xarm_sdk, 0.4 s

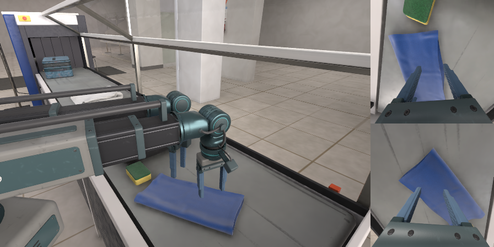R 354 -621 79, 7 -3 -100, -46 88 -5, 58. L 443 -504 79, -5 1 -100, 95 -32 -5, 58. Camera -139 -611 529, 90 13 -42, 13 -99 -1
right.set_servo_cartesian([353.9, -620.8, 79.3, -176.9, 2.8, -152.3])
right.set_gripper_position(621)
left.set_servo_cartesian([443.3, -503.7, 79.1, -177.0, 0.5, 71.5])
left.set_gripper_position(614)

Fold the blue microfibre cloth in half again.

right.set_servo_cartesian([345.8, -605.7, 79.4, -177.0, 3.9, -160.7])
left.set_servo_cartesian([439.1, -518.3, 79.2, -176.8, 1.4, 54.2])
